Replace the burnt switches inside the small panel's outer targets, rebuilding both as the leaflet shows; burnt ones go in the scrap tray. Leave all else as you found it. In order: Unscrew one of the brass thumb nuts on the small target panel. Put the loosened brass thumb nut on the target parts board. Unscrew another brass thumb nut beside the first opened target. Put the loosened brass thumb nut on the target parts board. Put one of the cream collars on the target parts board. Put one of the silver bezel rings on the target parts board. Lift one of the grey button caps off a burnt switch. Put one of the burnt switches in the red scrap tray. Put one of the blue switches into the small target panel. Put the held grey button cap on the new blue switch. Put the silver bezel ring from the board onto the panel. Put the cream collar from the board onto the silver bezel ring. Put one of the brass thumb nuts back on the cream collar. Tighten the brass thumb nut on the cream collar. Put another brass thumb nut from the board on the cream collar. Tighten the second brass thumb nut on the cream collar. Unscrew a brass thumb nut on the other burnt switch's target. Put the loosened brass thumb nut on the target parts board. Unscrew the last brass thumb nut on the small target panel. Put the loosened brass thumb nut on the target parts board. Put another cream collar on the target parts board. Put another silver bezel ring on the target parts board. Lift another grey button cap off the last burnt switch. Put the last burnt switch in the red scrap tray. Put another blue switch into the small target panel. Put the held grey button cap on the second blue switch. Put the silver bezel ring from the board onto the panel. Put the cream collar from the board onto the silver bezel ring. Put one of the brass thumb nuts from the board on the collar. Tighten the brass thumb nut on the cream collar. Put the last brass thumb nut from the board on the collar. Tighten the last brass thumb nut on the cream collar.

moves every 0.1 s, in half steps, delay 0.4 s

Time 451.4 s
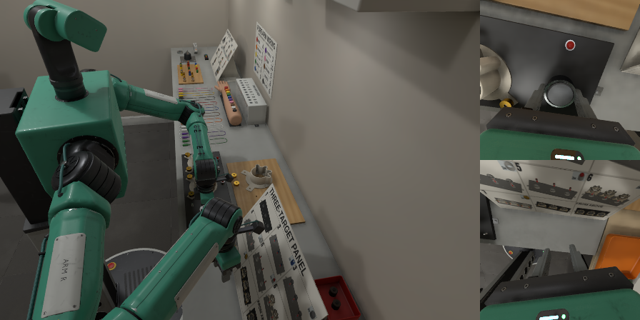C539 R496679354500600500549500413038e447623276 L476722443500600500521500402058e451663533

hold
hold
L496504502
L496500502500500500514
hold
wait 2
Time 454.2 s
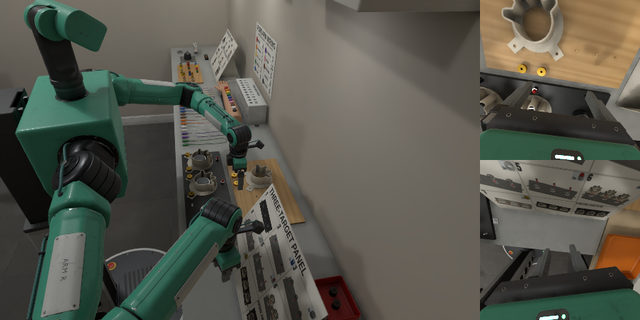C539 R496679355500600500549500413038e446623276 L507705476499600500521500402110e448648548

L557500563
L546512550
L532524535
L515530519
L502528508
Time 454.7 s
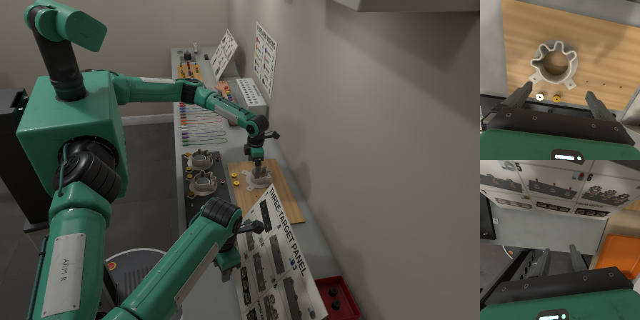C539 R496679355500600500549500413038e446623276 L523705494499600500521500402110e449644549

L496516502
hold
L498498501
hold
L498500501
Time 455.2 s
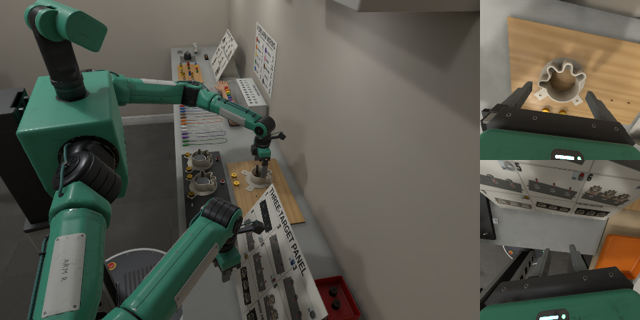C539 R496679354500600500549500413038e446623276 L529712500499600500521500402110e450646547

L496510502
L496522502
L496532505
L496536505e501512493
L496536502e500510491
L498528501
L498516501
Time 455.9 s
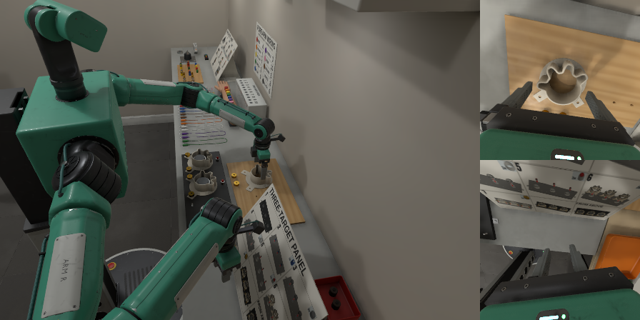C539 R496679354500600500549500413038e446623276 L530714500500600500521500402110e449648546

hold
hold
hold
L496498502500500500494
L496498500
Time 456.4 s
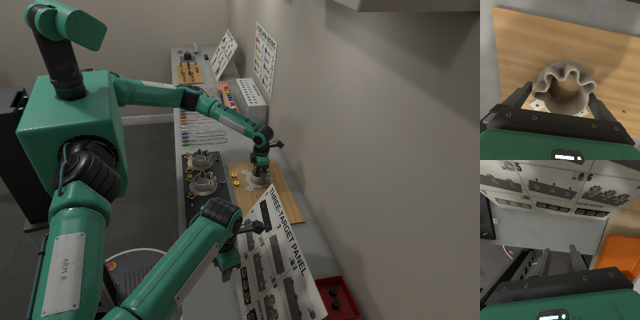C539 R496679354500600500549500413038e446623276 L529723501500600500521500402110e449651545

hold
L497498499
L497498499499500498460
L497498499499500498460
L498498501500500500490
L498498501500500500490
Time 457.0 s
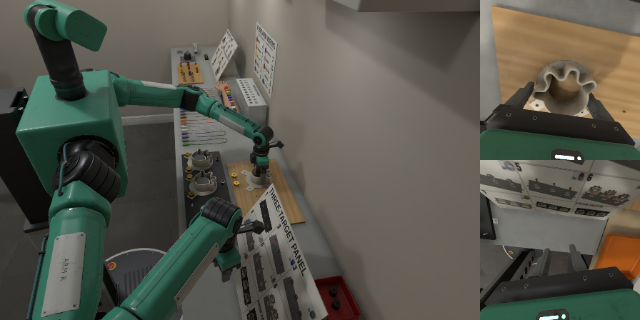C539 R496679354500600500549500413038e446623276 L529723501500600500521500402104e449651545

L498498501500500500490
hold
hold
hold
L498480501
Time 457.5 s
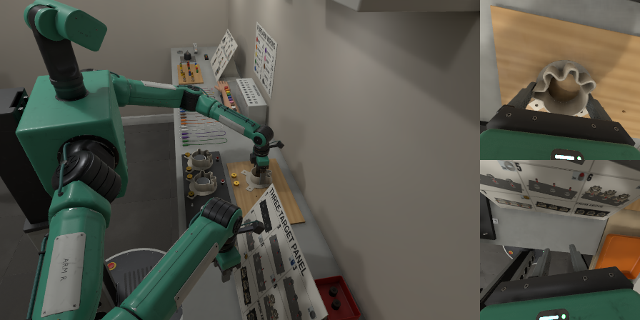C539 R496679354500600500549500413038e446623276 L529723500500600500521500402096e449651545

L496462502
L496446502
L493434499
L487420493
L478420484e501464515
L460448462e499478512
L441478443e495498507
